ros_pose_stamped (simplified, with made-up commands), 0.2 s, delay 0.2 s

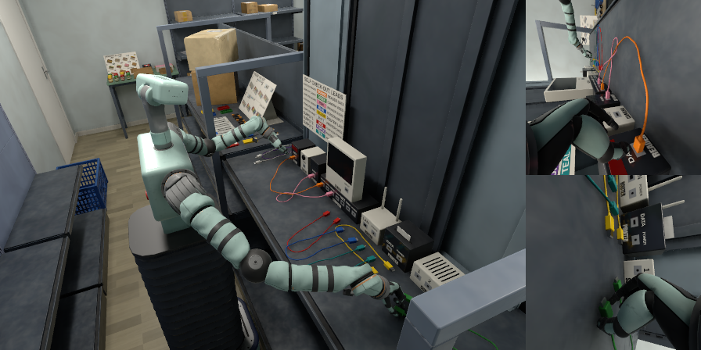R 528 -659 12, 23 -48 -85, 90 43 0, 15, tips 13 20 104, 13 59 106, 6 37 62. L 584 269 89, 66 0 -75, 0 100 0, 14, tips 14 -20 104, 13 -58 106, 6 -36 62. Base. Camera -10 -1087 882, 27 80 -53, 93 -36 -7
right_pose: {position: {x: 0.5278, y: -0.6586, z: 0.0119}, orientation: {x: 0.512, y: 0.813, z: -0.148, w: 0.235}}
right_gripper: {position: 0.0147}
right_thumb: {thumb_x: 0.0125, thumb_y: 0.0203, thumb_z: 0.1043}
right_index: {index_x: 0.0125, index_y: 0.0587, index_z: 0.1056}
right_middle: {middle_x: 0.0055, middle_y: 0.0365, middle_z: 0.0623}
left_pose: {position: {x: 0.5843, y: 0.2689, z: 0.0890}, orientation: {x: -0.001, y: 0.936, z: -0.001, w: 0.351}}
left_gripper: {position: 0.0141}
left_thumb: {thumb_x: 0.0136, thumb_y: -0.0203, thumb_z: 0.1041}
left_index: {index_x: 0.0132, index_y: -0.0578, index_z: 0.1055}
left_middle: {middle_x: 0.0055, middle_y: -0.0363, middle_z: 0.0624}
base: {forward: 0.0000, left: 0.0000, turn_left: 0.000}

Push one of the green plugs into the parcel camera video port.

right_pose: {position: {x: 0.5278, y: -0.6591, z: 0.0109}, orientation: {x: 0.512, y: 0.813, z: -0.148, w: 0.234}}
right_gripper: {position: 0.0044}
right_thumb: {thumb_x: 0.0125, thumb_y: 0.0260, thumb_z: 0.1043}
right_index: {index_x: 0.0134, index_y: 0.0487, index_z: 0.1057}
right_middle: {middle_x: 0.0055, middle_y: 0.0367, middle_z: 0.0616}
left_pose: {position: {x: 0.5843, y: 0.2685, z: 0.0892}, orientation: {x: -0.001, y: 0.936, z: -0.001, w: 0.352}}
left_gripper: {position: 0.0146}
left_thumb: {thumb_x: 0.0138, thumb_y: -0.0205, thumb_z: 0.1040}
left_index: {index_x: 0.0131, index_y: -0.0577, index_z: 0.1055}
left_middle: {middle_x: 0.0055, middle_y: -0.0362, middle_z: 0.0624}
